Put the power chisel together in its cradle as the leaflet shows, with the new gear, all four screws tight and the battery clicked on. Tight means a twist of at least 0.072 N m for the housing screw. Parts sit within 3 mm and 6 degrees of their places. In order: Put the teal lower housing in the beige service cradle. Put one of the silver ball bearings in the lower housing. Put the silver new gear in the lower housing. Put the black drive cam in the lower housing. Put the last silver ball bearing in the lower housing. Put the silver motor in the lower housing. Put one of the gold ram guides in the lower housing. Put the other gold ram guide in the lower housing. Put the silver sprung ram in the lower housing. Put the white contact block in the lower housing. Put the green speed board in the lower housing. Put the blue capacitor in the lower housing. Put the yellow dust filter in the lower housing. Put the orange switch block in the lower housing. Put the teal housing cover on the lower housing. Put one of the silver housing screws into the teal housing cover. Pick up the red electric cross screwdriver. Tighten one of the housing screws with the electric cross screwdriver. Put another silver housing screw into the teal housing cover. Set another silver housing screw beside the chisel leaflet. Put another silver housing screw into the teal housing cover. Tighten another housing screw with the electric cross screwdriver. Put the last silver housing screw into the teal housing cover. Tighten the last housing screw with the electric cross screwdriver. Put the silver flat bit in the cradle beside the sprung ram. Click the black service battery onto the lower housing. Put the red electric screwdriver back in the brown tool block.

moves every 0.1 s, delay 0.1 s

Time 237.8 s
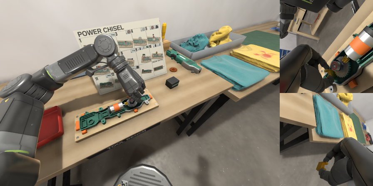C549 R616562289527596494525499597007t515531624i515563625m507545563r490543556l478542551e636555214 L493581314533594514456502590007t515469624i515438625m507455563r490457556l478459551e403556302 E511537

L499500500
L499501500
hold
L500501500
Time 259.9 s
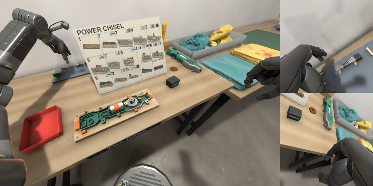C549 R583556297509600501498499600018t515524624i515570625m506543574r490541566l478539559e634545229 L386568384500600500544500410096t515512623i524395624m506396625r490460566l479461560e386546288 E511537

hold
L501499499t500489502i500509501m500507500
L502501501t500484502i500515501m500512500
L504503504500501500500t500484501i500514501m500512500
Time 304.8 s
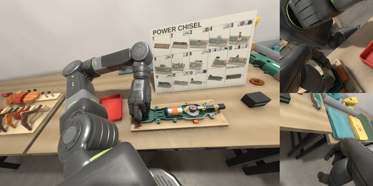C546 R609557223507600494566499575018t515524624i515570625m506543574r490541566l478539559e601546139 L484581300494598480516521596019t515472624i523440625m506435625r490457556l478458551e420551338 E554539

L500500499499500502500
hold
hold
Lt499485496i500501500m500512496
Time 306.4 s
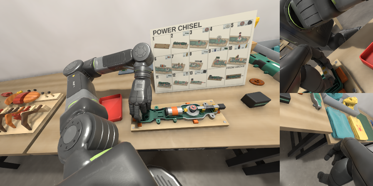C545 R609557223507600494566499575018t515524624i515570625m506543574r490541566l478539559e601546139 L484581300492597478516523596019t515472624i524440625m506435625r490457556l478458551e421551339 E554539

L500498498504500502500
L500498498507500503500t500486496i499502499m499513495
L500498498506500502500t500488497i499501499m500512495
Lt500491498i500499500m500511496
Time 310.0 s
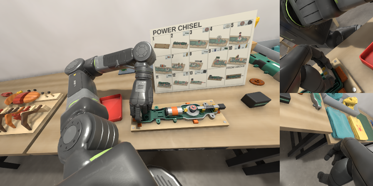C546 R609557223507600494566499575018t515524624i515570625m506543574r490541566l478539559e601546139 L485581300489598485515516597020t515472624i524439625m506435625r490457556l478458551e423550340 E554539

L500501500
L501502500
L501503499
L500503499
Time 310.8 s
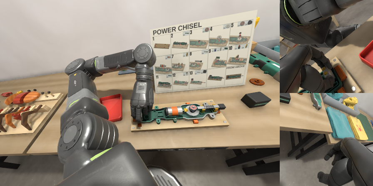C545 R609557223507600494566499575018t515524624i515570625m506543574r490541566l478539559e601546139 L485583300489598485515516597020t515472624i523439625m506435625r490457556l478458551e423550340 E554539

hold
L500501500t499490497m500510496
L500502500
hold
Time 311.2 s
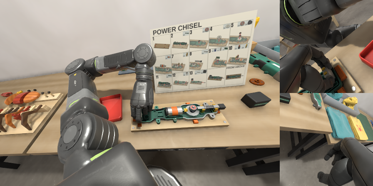C545 R609557223507600494566499575018t515524624i515570625m506543574r490541566l478539559e601546139 L485583300489598485515516597020t515472624i523439624m506435625r490457556l478458551e423550340 E554539

Lt499488497m500511496
Lt499486497i500502500m500512496
Lt500485496
Lt500489497m500509497
Lt500497499i500501500m500503499
Lt500501500i500499500m499500500
Lt499502500i499498500m500499500
Lt499502500i499497500m500499500
Lt500503500i500497500m500498500
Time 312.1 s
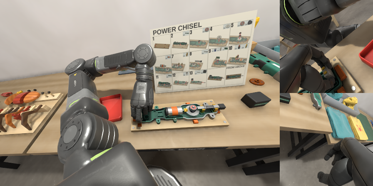C545 R609557223507600494566499575018t515524624i515570625m506543574r490541566l478539559e601546139 L485583300489598485515516597022t516473623i523438625m506432625r490457556l478458551e423550340 E554539

Lt500508500i500491500m500494499r500501501l500501501
Lt499512501i500487501m500491500r500500503l501503503
Lt499514501i500486500m500494500r500501504l500501504
L499501500t499514501i500494500r500501503l500501503
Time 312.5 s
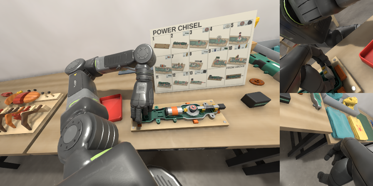C545 R609557223507600495566499575018t515524624i515570625m506543574r490541566l478539559e601546139 L485583300489598485515516597040t515479623i523423625m506424625r490458560l478460554e423550340 E554539

Lt499513501i501500500r500503504l500500505
Lt499510501r500502504
Lr500502503l501500504
Lt499510501r500500502
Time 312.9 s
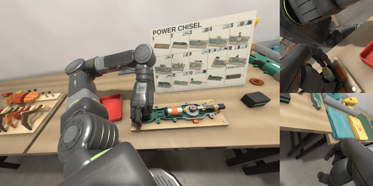C545 R609557223507600495566499575018t515524624i515570625m506543574r490541566l478539559e601546140 L485583300489598485515516597041t515481624i524425625m506424625r490461564l479461559e423550340 E554539

Lt499510501r500500502
L500500502t499511501i500499500
L500489503t499512501
L499477505
L497471511500495499500t500501500
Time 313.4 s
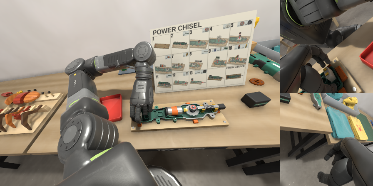C546 R609557223507600494566499575018t515524624i515570625m506543574r490541566l478539559e601546139 L485579301489598485515516597052t514491625i524424625m506424625r490460565l479461559e423549340 E554539

L495472518500489499500t501492500
L492482526500484498500t501491500
R499499499 L491492529500482498500t501497500i500502500m500502500
L490496529500481498500t500495500i500505500m500505500
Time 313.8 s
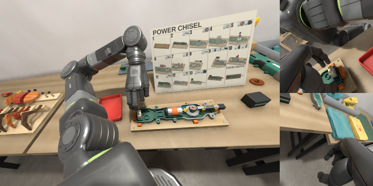C545 R609557223507600495566499575018t515524624i515570625m506543574r490541566l478539559e601546139 L482571310495599484496516599044t515484625i524424625m506425625r490460565l479461559e416552335 E554539

L491496529500481498500t500495500
L491497530500482498500i500505500m500505500e484511488
L491498533501481499500t500495500
L493498533501481499500t500495500
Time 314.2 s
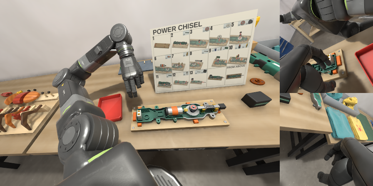C546 R609556222507600494566499575018t515524624i515570625m506543574r490541566l478539559e601546139 L478569323503599483469517594033t515479625i524431625m506431625r490460565l479461559e408555329 E554539

L494497532501481498500t500495499i499502500m500502500r500499500
Re499500500 L494498531500481498500t500498499i500501500m500501500r500499501e493507493
L494498529501482499500t500499500
L495498526501482499500m500499500
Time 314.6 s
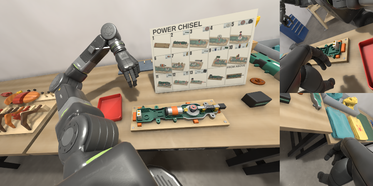C545 R609557223507600495566499575018t515524624i515570625m506543574r490541566l478539559e601546139 L476569337509598485446518582028t515475624i524432625m506432625r490459566l479461559e406559327 E554539

L496499523501481500500
L497499522500481500500
L498500521500481500500
L496501522501481500500
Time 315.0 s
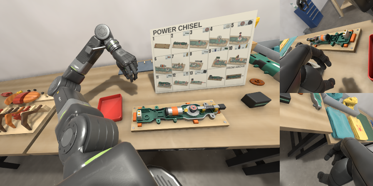C546 R609557223507600494566499575018t515524624i515570625m506543574r490541566l478539559e601546139 L474570346513598488425518564028t515475624i524432625m506431625r490459566l479461559e403560324 E554539

L495499522501481500500
L495499523501481500500
L495500523500481500500
L496500523500481500500e498505497
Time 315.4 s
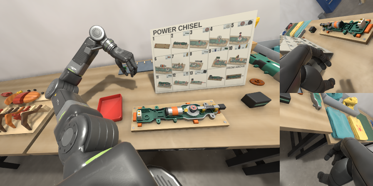C546 R609557223507600494566499575018t515524624i515570625m506543574r490541566l478539559e601546139 L472570356516598492411518542028t515475624i524432625m506431625r490459566l479461559e401561322 E554539

Re499498499 L497499523501481500500
L498499523501481500500e498503497
L497499522500481500500
L497501520500481500500
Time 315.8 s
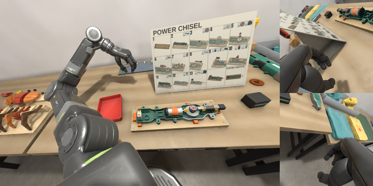C546 R609557223507600494566499575018t515524624i515570625m506543574r490541566l478539559e601546139 L471570366517598496403518516028t515475624i524432625m506431625r490459566l479461559e400562320 E554539

L497499520501481500500
L496499517500481501500
L496499515500481501500
L495500513500481502500
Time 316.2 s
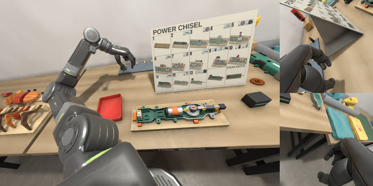C546 R609557223507600494566499575018t515524624i515570625m506543574r490541566l478539559e601546139 L469570374517599501402517489028t515475624i524432625m506431625r490459566l479461559e399562318 E554539

L494500512500481502500
L493499511499481502500e497503496
Re499498499 L493499511499481501500
L493499511499482501500e497501496
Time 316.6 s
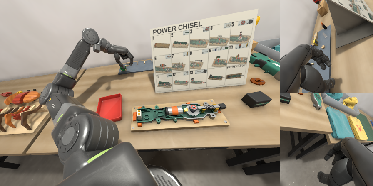C546 R609557223507600494566500575018t515524624i515570625m506543574r490541566l478539559e601546139 L466570379514599503409514462028t515475624i524432625m506431625r490459566l479461559e397562316 E554539

L493498512500481502500
L493500512500481502500
L494500512500481502500
L494501511499482502500
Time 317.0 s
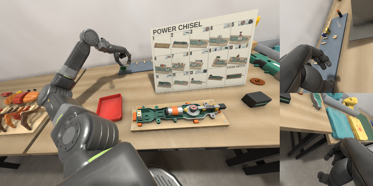C546 R609557223507600494566499575018t515524624i515570625m506543574r490541566l478539559e601546139 L462571385510599506424511436028t515475624i524432625m506431625r490459566l479461559e396561315 E554539

L494500511499481502500
L495500511499481501500e501499502
L495500511500481501500
L494500512499481502500
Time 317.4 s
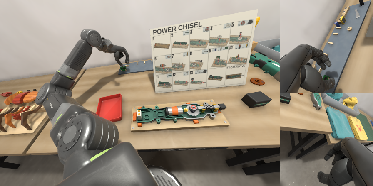C546 R609557223507600494566499575018t515524624i515570625m506543574r490541566l478539559e601546139 L460571389507600506441509419028t515475624i524432625m506431625r490459566l479461559e396560316 E554539

L493500511499482502500
L494502511499481502500
L494504510498481502500
L494506510498481501500
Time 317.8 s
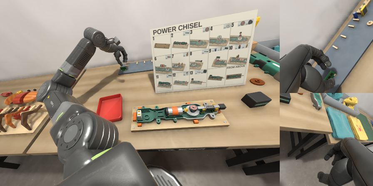C546 R609557223507600494566499575018t515524624i515570625m506543574r490541566l478539559e601546139 L458573394503600505465506406028t515475624i524432625m506431625r490459566l479461559e398558318 E554539

L494506510497482501500
L495507510497482501500
L495507509497482501500
L496506507498486501500
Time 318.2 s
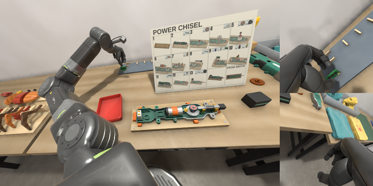C546 R609557223507600494566499575018t515524624i515570625m506543574r490541566l478539559e601546139 L455576398501600501491501400028t515475624i524432625m506431625r490459566l479461559e400556321 E554539

L497503505499490501500
L498501502
hold
L500499499500500500500
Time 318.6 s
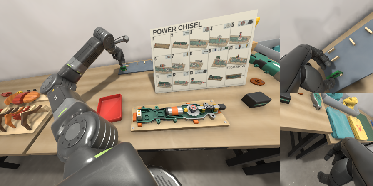C546 R609557223507600494566499575018t515524624i515570625m506543574r490541566l478539559e601546139 L454577400500600500500500400028t515475624i524432625m506431625r490459566l479461559e401555323 E554539

hold
Lt500497500i500502500m500502500
L500503499t500497499i499501500m500501500
L500507499t500492498i499503499m500503499r500500498l500500499e498504498
L500512499500501500500t499500500i500500501m500501500r500501500l500501500
L501513499t500495499i500502499m500502499r500500499l500500499
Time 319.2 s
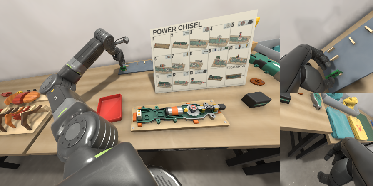C546 R609557223507600494566499575018t515524624i515570625m506543574r490541566l478539559e601546139 L454580400500600500500500400020t515469623i523434625m506434625r490459565l479461559e401556322 E554539

L500512500t501491498i500505499m500505499r500500497l500500498
L499508500t500502501i500501500m500499501r500500501l500500501
L499503500t500499500i500502500m500501500r499500500l500500501
Lt499506502i500499501m500499501r500500502
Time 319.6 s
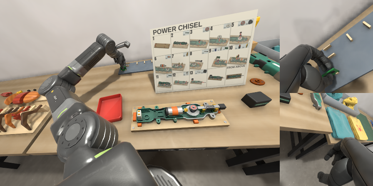C546 R609557223507600494566499575018t515524624i515570625m506543574r490541566l478539559e601546139 L454584400500600500499500400016t515467623i523437625m506435625r490460565l479461559e400556321 E554539

Lr500500501
hold
hold
hold
L501498499
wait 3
L500500499t500498500i500502500m500502500
L500501500t501494498i500503499m500502499r500500499
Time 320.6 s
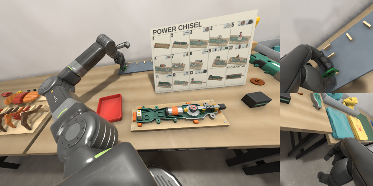C546 R609557223507600494566499575018t515524624i515570625m506543574r490541566l478539559e601546139 L454584400500600500499500400019t515470625i523437625m506436625r490460566l479461559e400556321 E554539

L500501500t500497500i500502500m500502500r499500500
Lt500497500i500501500m500501500r499500500
Lt500493498i500503499m500503499r500500498l500500499
Lt500500499i500501500m500501500r501500500l501500500
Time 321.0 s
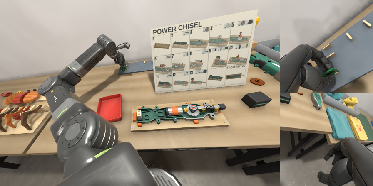C546 R609557223507600494566499575018t515524624i515570625m506543574r490541566l478539559e601546139 L454585400500600500499500400008t515463623i523440625m506439624r490460565l478461559e400556321 E554539

Lt500496499i500502500m500503500r501500499l501500499
Lt500501502i500502501m500503501r500500501l500500501
Li500504500m500504500l500500501
Lt500499501i500504500m500505500
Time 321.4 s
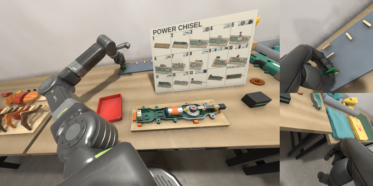C546 R609557223507600494566499575018t515524624i515570625m506543574r490541566l478539559e601546139 L454585400500600500499500400006t515463624i524442625m506442625r490460566l479461559e400556321 E554539

Lt500495500i500505500m500505500
Lt500495500i500505500m500505500
Lt500499500i500505500m500501500
Lt501492497i499503498m500503498r500500499l500500499
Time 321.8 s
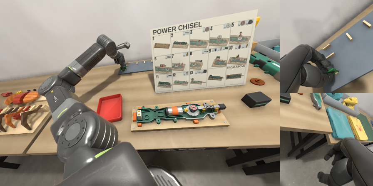C546 R609557223507600494566499575018t515524624i515570625m506543574r490541566l478539559e601546139 L454585400500600500499500400001t515462625i524446626m506446626r490460566l479461560e400556321 E554539

Lt502484493i498506497m499506496r500500497l500500497
Lt502478491i498508496m499509495l501500497
Lt502481492i498509496r500500497
L500498499r500500497l501499498
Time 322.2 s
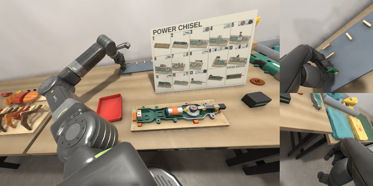C546 R609557223507600494566499575018t515524624i515570625m506543574r490541566l478539559e601546139 L454585400500600500499500400000t515460624i524446625m506446625r490460563l479461557e400556321 E554539

L500495499l500500498
L500491499r500500497l500500498
L500487498r500500497l500500498
L500484498
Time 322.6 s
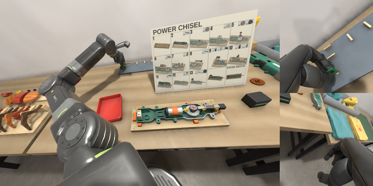C546 R609557223507600494566499575018t515524624i515570625m506543574r490541566l478539559e601546139 L454582400501600500499500400000t515460624i524446625m506446625r490460559l479460554e400556321 E554539

L500479499r500499498l500499498
L501475500
L501478501
L501484500r500499499l500499499
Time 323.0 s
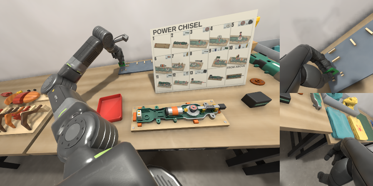C546 R609557223507600494566499575018t515524624i515570625m506543574r490541566l478539559e601546139 L454574401501600500499500400000t515460624i524446625m506446625r490459558l479460552e402555324 E554539

L500491499
hold
Li498510496r499499499l500499499
hold
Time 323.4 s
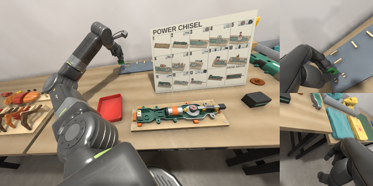C546 R609557223507600494566499575018t515524624i515570625m506543574r490541566l478539559e601546139 L454572400500600500499500400000t515460624i524446625m506446625r490458556l478458551e403555324 E554539

B500499500
B496494500
B489484500
B482472500
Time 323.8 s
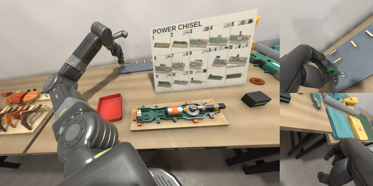C546 R609557222507600494566500575018t515524624i515570625m506543574r490541566l478539559e601546137 L454573400500600499499499400000t515460624i524446625m506446625r490458556l478458551e403554322 E554539

B475461500
B470454500
B467450500
B466448500
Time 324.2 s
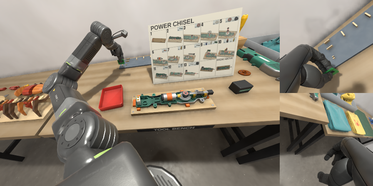C546 R609557222507600495566499575018t515524624i515570625m506543574r490541566l478539559e600546142 L454572400500600500499500400000t515460624i524446625m506446625r490458556l478458551e403555328 E554539

B466448500
B469453500
B473460500
B480470500
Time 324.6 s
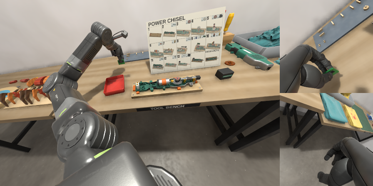C545 R609557223507600495566499575018t515524624i515570625m506543574r490541566l478539559e601546140 L454571401500600500499500400000t515460624i524446625m506446625r490458556l478458551e403555326 E554539

B487480500
B495491500
hold
hold
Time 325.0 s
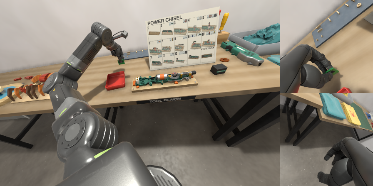C545 R609557223507600495566499575018t515524624i515570625m506543574r490541566l478539559e601546140 L454572401500600500499500400000t515460624i524446625m506446625r490458556l478458551e403555325 E554539

hold
hold
hold
hold
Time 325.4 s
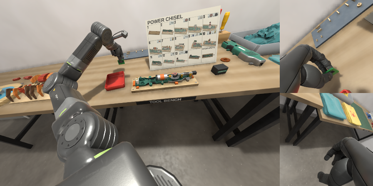C546 R609557223507600494566499575018t515524624i515570625m506543574r490541566l478539559e601546139 L454572401500600500499500400000t515460624i524446625m506446625r490458556l478458551e403555324 E554539

hold
hold
L506499491
L514499481501500500500
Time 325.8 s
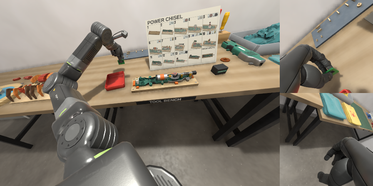C546 R609557223507600494566499575018t515524624i515570625m506543574r490541566l478539559e601546139 L455572398500600500499500400000t515460624i524446625m506446625r490458556l478458551e403555324 E554539

L521497472
L525496468501499501500
L527498465
L528501464501499500500
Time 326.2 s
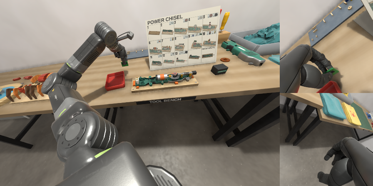C546 R609557223507600494566499575018t515524624i515570625m506543574r490541566l478539559e601546139 L464572387500600502500502400000t515460624i524446625m506446625r490458556l478458551e403554324 E554539

L527501465
L527499465501500500500
L528499465
L530501465501499501500
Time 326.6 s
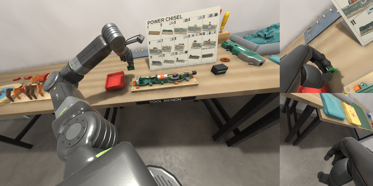C546 R609557223507600494566499575018t515524624i515570625m506543574r490541566l478539559e601546139 L476572373500600504501504400000t515460624i524446625m506446625r490458556l478458551e405553326 E554539

L529506467
L525511471
L516514481
L507513491
